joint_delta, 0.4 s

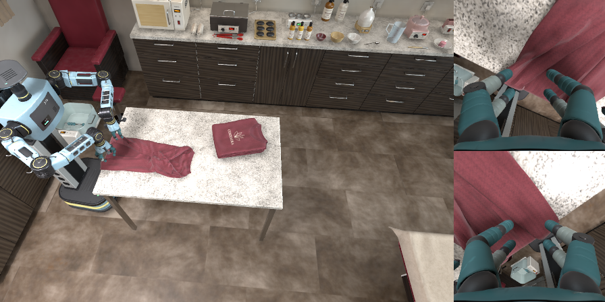R joints 85 32 -94 101 -96 85 13, 454 -93 90, 0 -2 -100, -56 -83 2, 47, tips 19 -32 131, 19 31 131, -19 32 131, -19 -32 131. L joints 77 30 -85 100 -102 93 14, 449 83 92, -1 3 -100, 57 -82 -3, 51, tips 19 34 131, 19 -34 131, -19 -33 131, -19 33 131. Torso joints 683. Base. Camera 1347 -894 1540, -9 55 -83, 99 17 1

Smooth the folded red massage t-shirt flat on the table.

R489500480541479487368498t500501500i500499500m500500500r500501500 L490507474546486486369495t500498499i500503499m500503499r500497499 B500500500
